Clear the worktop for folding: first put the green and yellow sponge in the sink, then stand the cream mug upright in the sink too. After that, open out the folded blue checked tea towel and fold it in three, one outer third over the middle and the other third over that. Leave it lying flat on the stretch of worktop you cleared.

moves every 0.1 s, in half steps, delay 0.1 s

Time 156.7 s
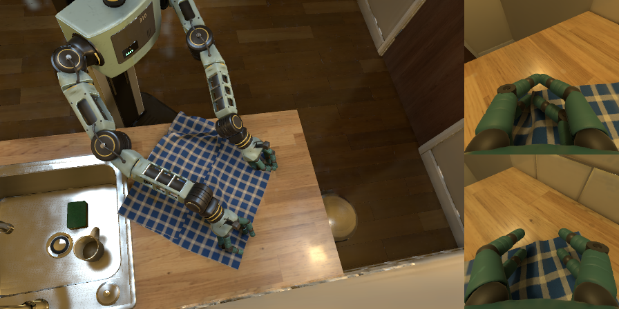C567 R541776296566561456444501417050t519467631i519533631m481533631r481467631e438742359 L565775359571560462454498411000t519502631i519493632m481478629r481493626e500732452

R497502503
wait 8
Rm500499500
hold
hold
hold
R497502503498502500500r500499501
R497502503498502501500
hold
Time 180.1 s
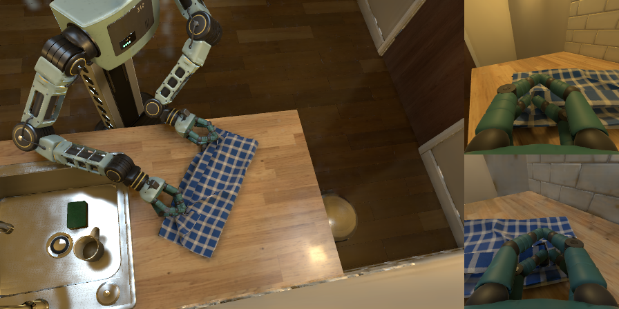C567 R491767318584531455453500412000t519498631i519506633m481517628r481503628e374759371 L514767380589511456456500410000t519502631i519493632m481478629r481493626e502717453

R517480496t500530479i500455460m500465479 L519480497t500471478m500536481r500473474
R511486499t500520486i500465473m500472486r500521483 L513488499t500481486i500534475m500529487r500483485
Rt500499496i500491491m500489497r500497498 Lt500502496i500509492m500514497r500507500
Rt500484500i500512497m500502502r500478503 Lt500517500i500489499m500502502r500526505
Rt500483501i500515499m500505503r500476504 Lt500517501i500485500m500499502r500528505
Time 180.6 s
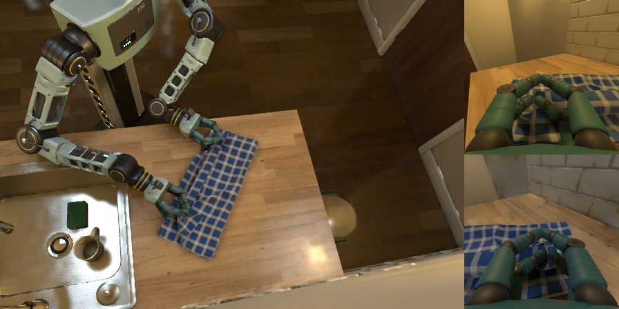C567 R494765317584531455453500412000t519494630i519506631m481516629r481499628e377759369 L518765379589511456456500410000t519506630i519494630m481481629r481497626e504714454

Rm500508503r500477503 Lr500526504
Rt500494500m500505501r500490501 Lr500511501
Rm500502500r500498500 Lt500502500r500502500
hold
hold
R495488503503500503500 L495488505503498505500
